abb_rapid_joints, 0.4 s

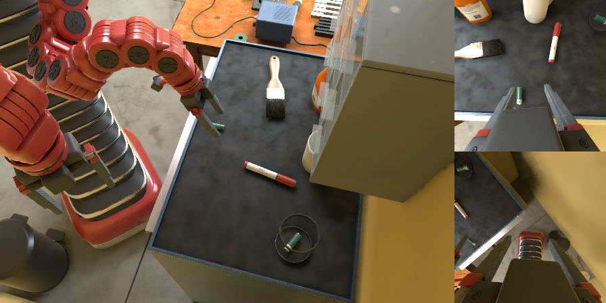R joints 14 36 -24 5 14 -40 40, 626 64 270, 0 0 -100, 0 -100 0, 80. L joints 22 8 -30 34 -77 -35 -16, 501 381 81, 27 29 -92, 78 -62 3, 60. Torso joints 830. Camera 945 165 814, -43 23 -87, 50 86 -2
T_ROB_R: MoveAbsJ [13.8,35.6,-24.0,4.8,14.4,-39.9,40.3], vmax, fine, tool0;
T_ROB_R: g_MoveTo 80.0;
T_ROB_L: MoveAbsJ [22.1,7.8,-30.1,33.7,-77.0,-35.2,-15.9], vmax, fine, tool0;
T_ROB_L: g_MoveTo 60.3;
Set_torso [829.7];

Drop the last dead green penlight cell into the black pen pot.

T_ROB_R: MoveAbsJ [13.7,35.6,-24.0,4.8,14.3,-39.9,40.3], vmax, fine, tool0;
T_ROB_L: MoveAbsJ [20.1,7.5,-31.0,35.1,-84.0,-35.4,-16.5], vmax, fine, tool0;
